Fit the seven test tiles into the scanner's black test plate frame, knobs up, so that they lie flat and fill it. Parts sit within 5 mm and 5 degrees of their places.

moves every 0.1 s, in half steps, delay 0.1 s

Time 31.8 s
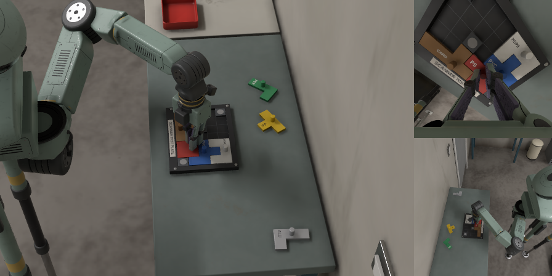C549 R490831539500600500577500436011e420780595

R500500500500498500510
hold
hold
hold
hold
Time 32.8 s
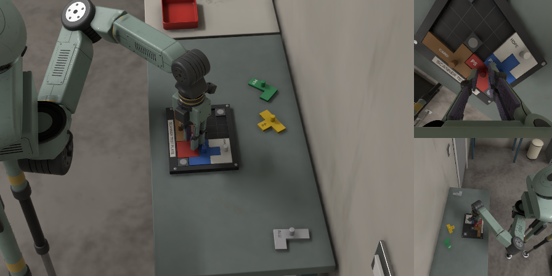C549 R490828539500600500577500437021e420779595

R531478461500502500511
R549488443500502500500
R565494425500502500500e601504464
R575498413e619520456
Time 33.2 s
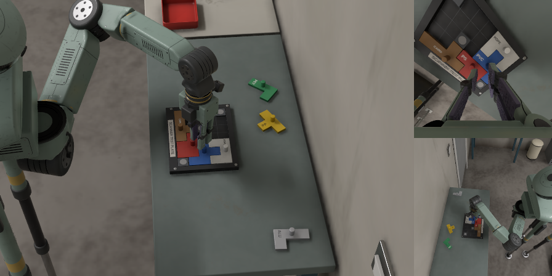C549 R496823532500600500577500436024e428775591

R582502405498504500500
R584500403
R582500405500502498500
R584500403500502498500
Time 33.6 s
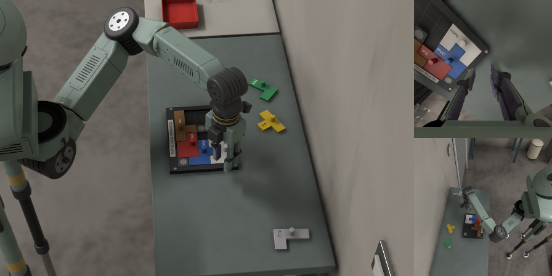C549 R512823514499600500575501434032e452776579

R584500405500504498500
R584500405
R582502405500504498500
R584506403
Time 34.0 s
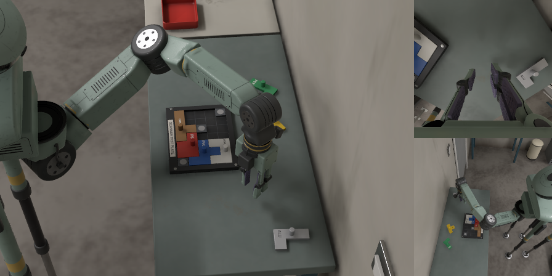C549 R529823494499600500574501433032e469775560

R579512411
R567516427500502496500
R549516447
R533514465
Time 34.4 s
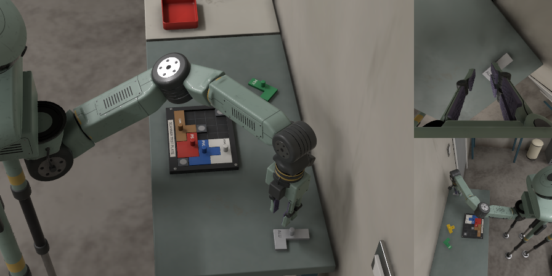C549 R545825476498600500573501431032e482779538

R518510484
hold
hold
hold
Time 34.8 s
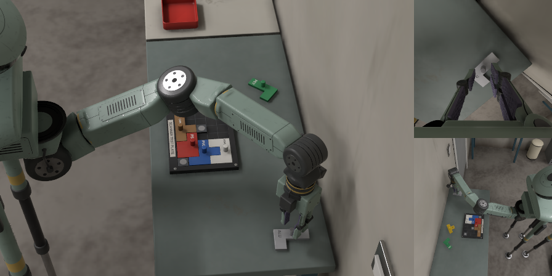C549 R549827471500600500572501431032e484780532

R500500500
R500508500
R500522500
R500530502498500500495
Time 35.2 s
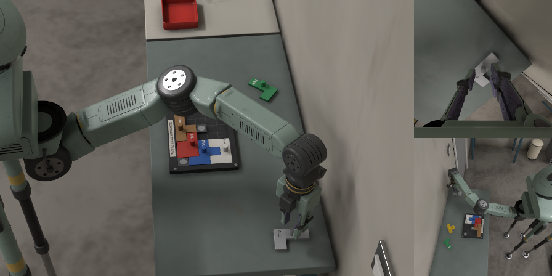C549 R549827471500600500572500431032e484781532

R500530500
R500520500500500500475
R500510498
R500504498
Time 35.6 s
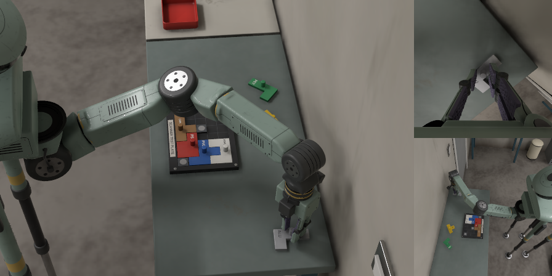C549 R549833471500600500573500431022e485783534

hold
hold
R500482500
R498462502
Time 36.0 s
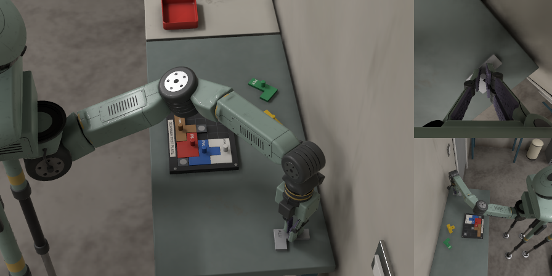C549 R549833471500600500573500431011e485783534

R492448514
R483450530
R471464554e477484554
R459480573
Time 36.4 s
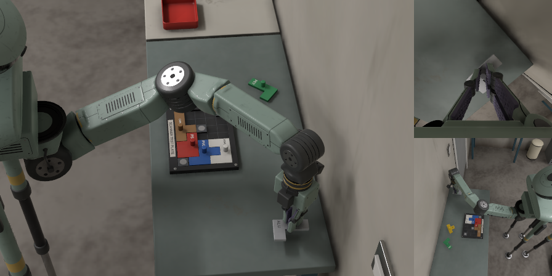C549 R548824474500600500572500431011e483779535

R450492591500498502500
R444496599500496502500
R442500605
R442500607500498502500
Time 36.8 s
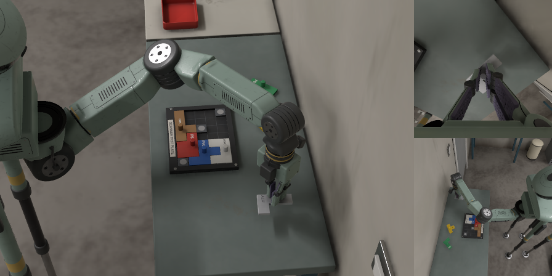C549 R538822491501600500573499432011e474776554

R440500607500498502500
R440500609
R440500607500498502500e423510579
R440500607
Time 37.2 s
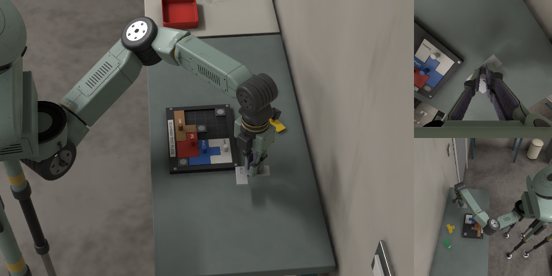C549 R524822515501600500574499433011e455776577

R440500607500496502500
R442500607
R442500605500498502500
R440502609500498502500
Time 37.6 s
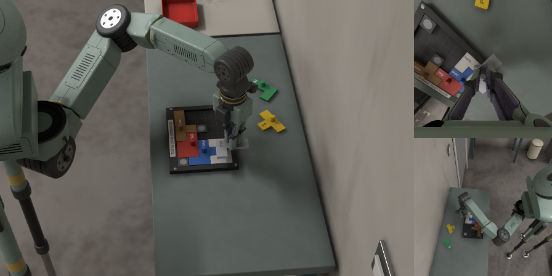C549 R512822537501600500576499435011e436779590

R440502605500498502500
R442506603
R450512591502498502500e426526527
R459518573502498502500
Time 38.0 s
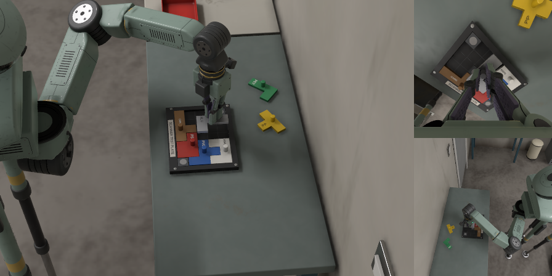C549 R500822558501600499577499436011e418783597

R471524550
R483524530
R492520514
R500514504
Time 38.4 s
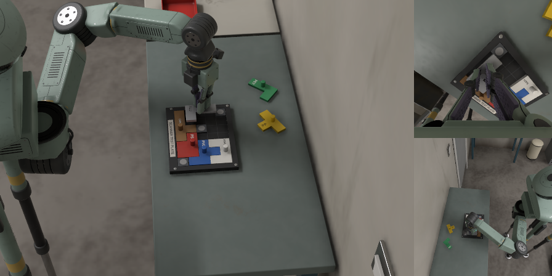C549 R494827567500600500577500436011e412787599

R502508500
hold
hold
hold
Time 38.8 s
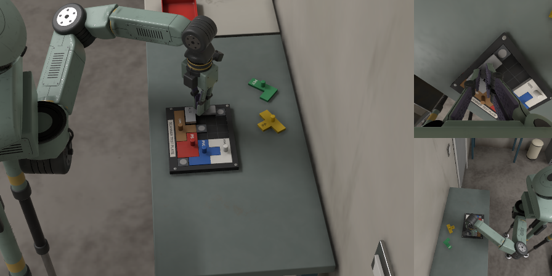C549 R494829568500600500577500436011e412787599

hold
R498500498
R498502498
R498506500
R500510500
R500512500
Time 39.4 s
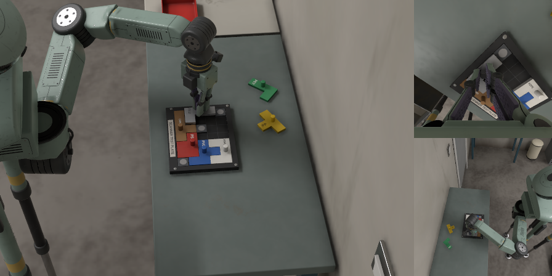C549 R494830568500600500577500436011e412788599

R500510500
R500506500
R500502500
hold
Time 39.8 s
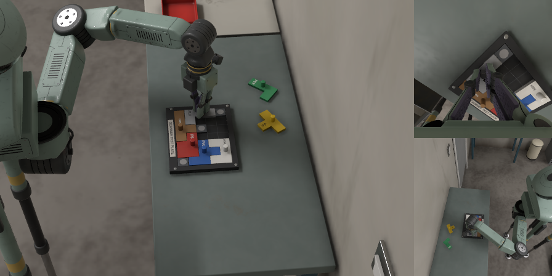C549 R494831568500600500577500436011e412789600

hold
R500500500500500500510
hold
hold
hold
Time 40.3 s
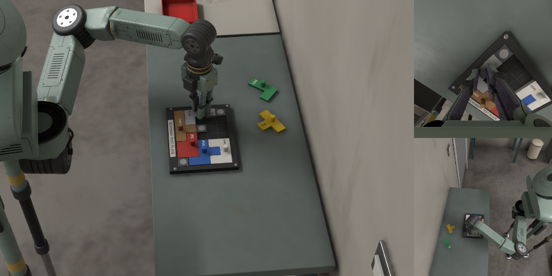C549 R494831568500600500577500436020e412789600

R500488500
R500466500
R508454504
R520462514
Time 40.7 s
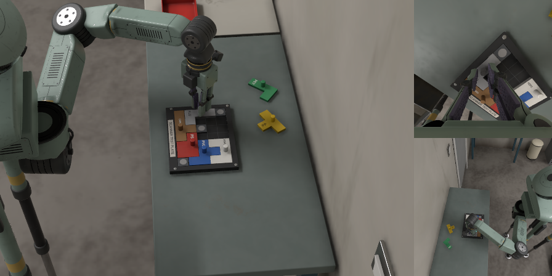C549 R494827568500600500577500436021e412787599

R542478527500498500511
R567490541500496500500
R587496553500494500500
R599498560500494500500
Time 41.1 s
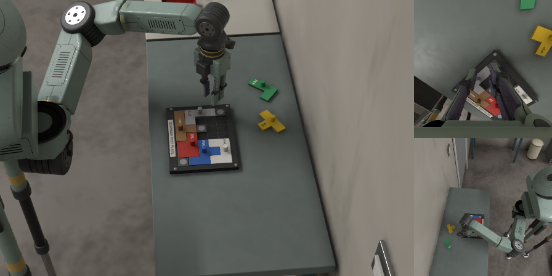C549 R504823574500600500578500438030e418785597

R607502566500494498500
R613506568502492498500
R603512562502492498500
R589514555
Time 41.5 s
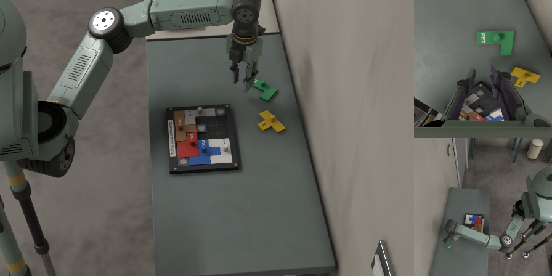C549 R528824589499600498582500442032e441785590

R567516543502496498500
R542514527
R522510514504498498500
hold
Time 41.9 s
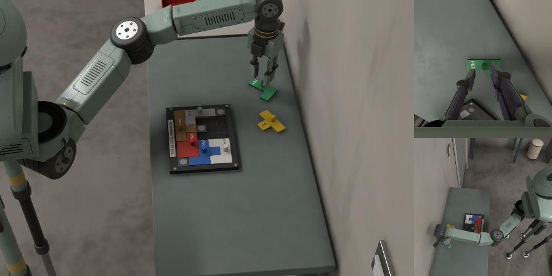C549 R538826595499600499583500444032e452787584

hold
hold
R502516502
R504530502500500498495
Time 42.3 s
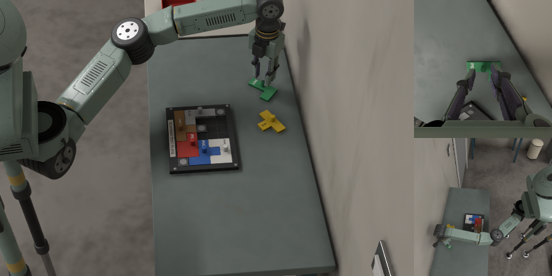C549 R538826595500600500583500444032e451787584

R502534502
R500526502500500500477
R500516500
hold
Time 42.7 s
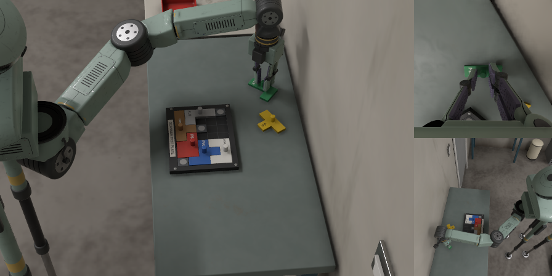C549 R539833596500600500583500444020e451790586

R500502500
hold
hold
hold
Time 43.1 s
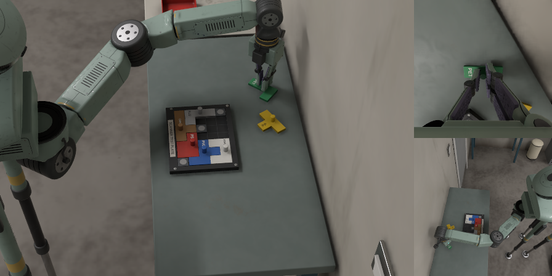C549 R539833596500600500583500444011e451790586

R500482500
R498462498
R488448488500494500500
R476450476500486500500
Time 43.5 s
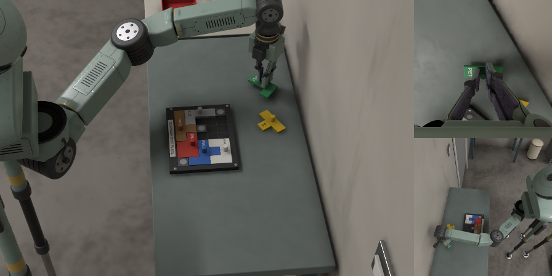C549 R538827595500600500584500445011e450787585

R455464459500476500500
R437480443500466500500e437490533
R421492429500456500500e425492537
R411498419498452502500
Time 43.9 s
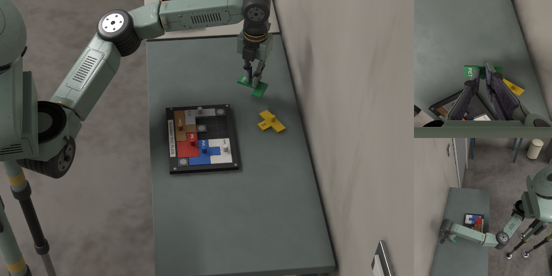C549 R528822586501600501592499461011e442784589

R409500418496450502500
R411500417496452502500
R421500427498456502500
R435500439498464502500
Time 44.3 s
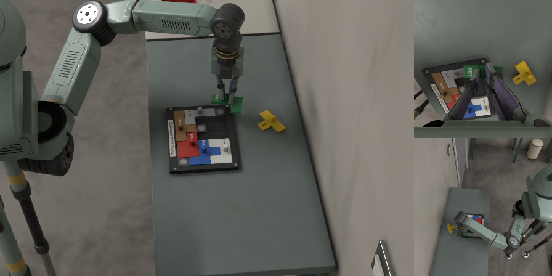C549 R510822570501600501600499494011e426781594

R455504459498474502500
R474512474498484502500
R488524488
R496532496498498500500
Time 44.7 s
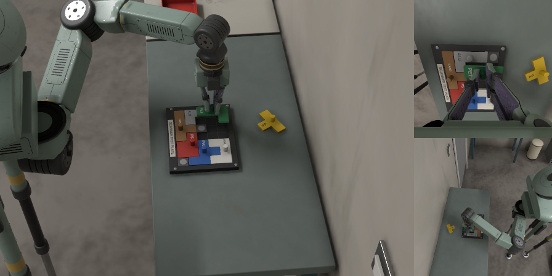C549 R502823562500600501599500511011e419778595

R500528500
R500518502
R500510500
hold
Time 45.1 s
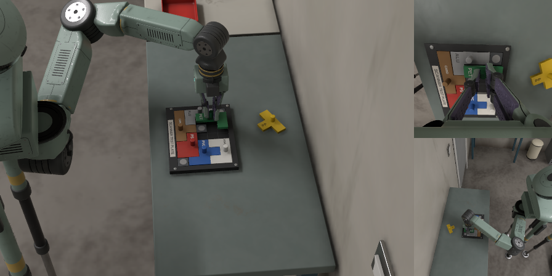C549 R502829562500600500599500511011e419780596

hold
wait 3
R500502500
R500508500
R500512500
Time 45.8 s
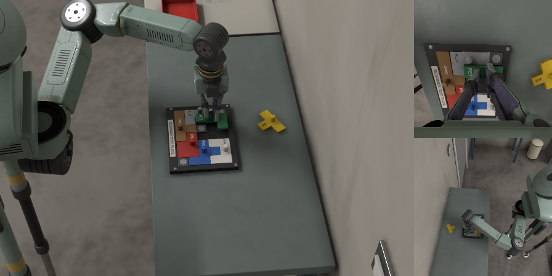C549 R502829562500600500599500511011e419780596

R500512500
R500508500
R500504500
R500502500
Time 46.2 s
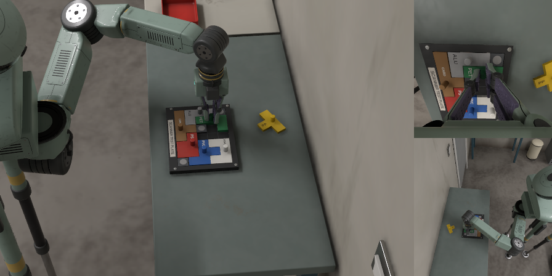C549 R502831562500600500599500511011e419781596

hold
hold
hold
R500500500500500500510
hold
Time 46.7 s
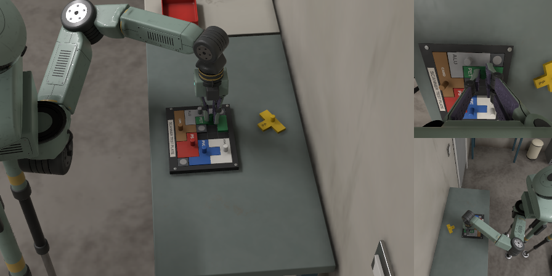C549 R502832562500600500599500511011e419782596

hold
hold
R500488500
R500466500
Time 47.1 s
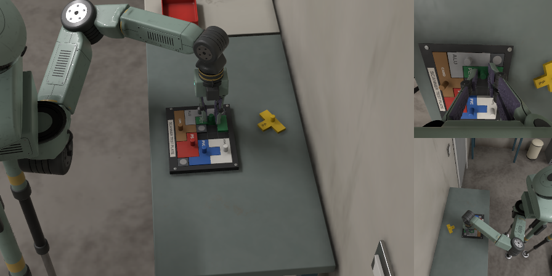C549 R502831562500600500599500511021e419782596

R506454500
R520464500
R540478499500502500511
R562488499
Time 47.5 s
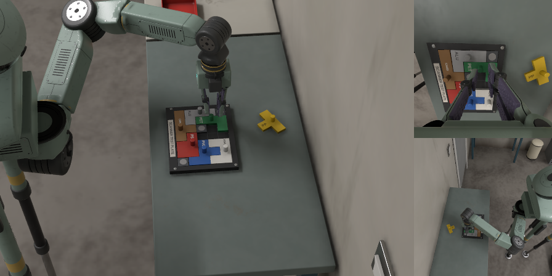C549 R506823562500600500599500510021e422778594

R580494501
R594498500e586512473
R604502502500502500500e591514464
R606508500e591514458
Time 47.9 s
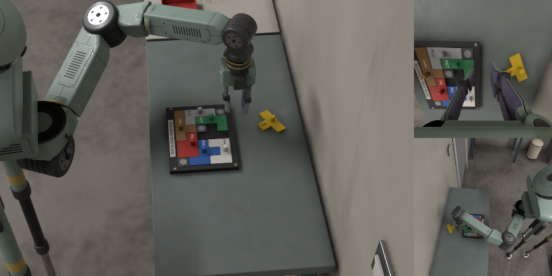C549 R521822562500600500600500510032e434778590

R596512502502502498500
R582516501
R560516501
R540516501
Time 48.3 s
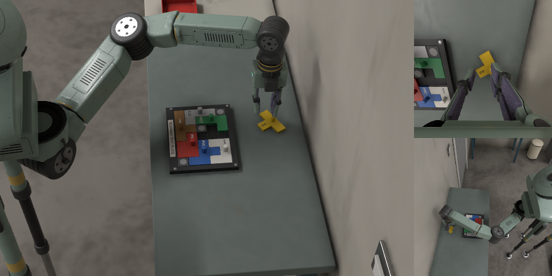C549 R539825562499600500600501508032e452781581

R522512502
hold
hold
hold
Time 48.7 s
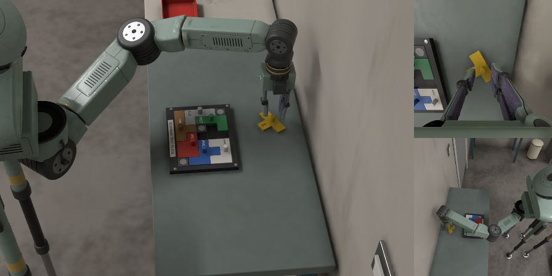C549 R543827562500600500600500508032e456783579

hold
R500514500
R500528500500500500495
R500534502
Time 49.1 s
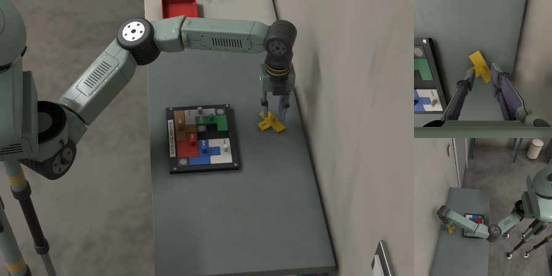C549 R543828562500600500600500508032e456783579

R500526502500500500476
R500514500
R500506500
R500502500
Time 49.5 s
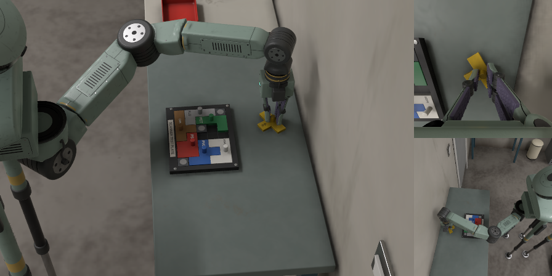C549 R543833562500600500600500508011e456785580

hold
hold
R500482500
R498462500500502500500
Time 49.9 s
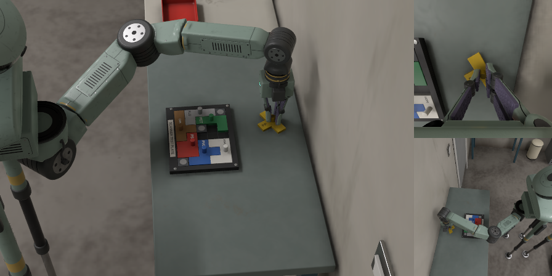C549 R543833562500600500600500508011e456785580

R492448496500512500500
R484454494500524500500
R472466490500540500500
R462480487500556500500
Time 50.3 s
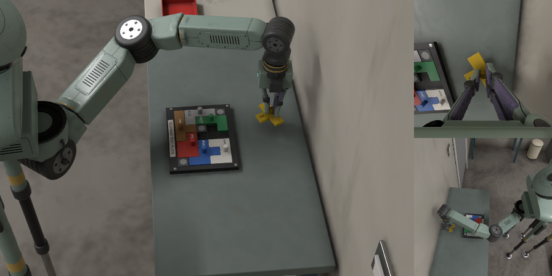C549 R541823561501600500600499497011e455782579

R452492483500570502500
R446496481500580502500
R446500481500582502500
R444500479498584502500
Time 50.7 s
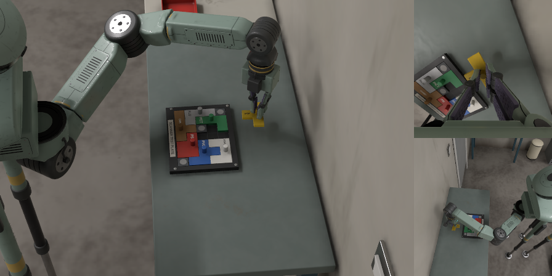C549 R530822557501600501581500442011e446781585

R444500479498582502500e470522526
R444500479500584500500
R444500481500584500500e468512521
R444502481500584502500e462492515
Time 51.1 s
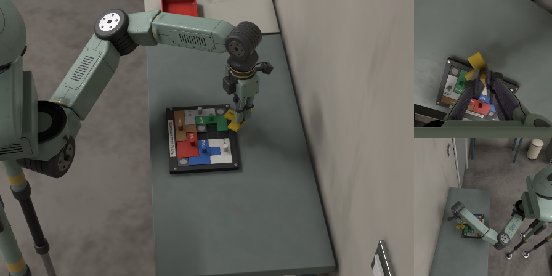C549 R520822553501600500542500409011e441785589

R444504481500584502500e464498515
R446506479500582502500e470510516
R452512483498572502500e470502512
R462518487498558502500e470496511
